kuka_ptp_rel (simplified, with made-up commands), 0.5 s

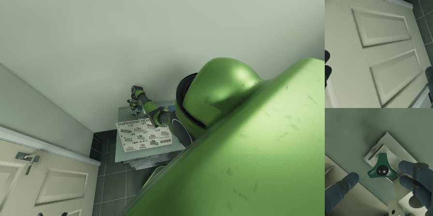R joints 20 31 53 35 -104 62, 599 -346 140, 1 0 -100, 18 -98 0, 55, tips 0 -36 145, 12 35 147, -12 36 147. L joints 36 -13 114 2 -96 -20, 427 422 184, 68 18 -71, -68 -18 -71, 126, tips 0 75 145, 12 -74 147, -12 -74 147. Torso joints 817. Base. Head -52 55. Camera 78 -57 992, 35 -45 -82, -79 -61 0

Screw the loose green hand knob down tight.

R: PTP_REL {A1 -1.25, A2 4.59, A3 -9.19, A4 -7.59, A5 -4.08, A6 -16.53}
R: GRIP(55.3)
